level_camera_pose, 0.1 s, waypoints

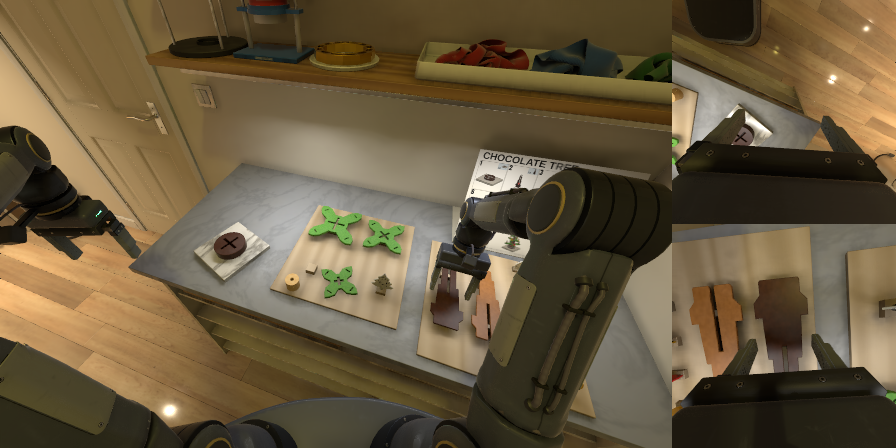R 301 611 361, -11 95 -29, -94 0 35, 78. L -473 418 334, 0 100 0, -100 0 -3, 110. Base. Camera 1521, 0 71 70, 100 0 0
R575653340489595471406500535078 L382605333500600500400500497110 B500500500

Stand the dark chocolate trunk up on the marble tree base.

R575655339 B500499500
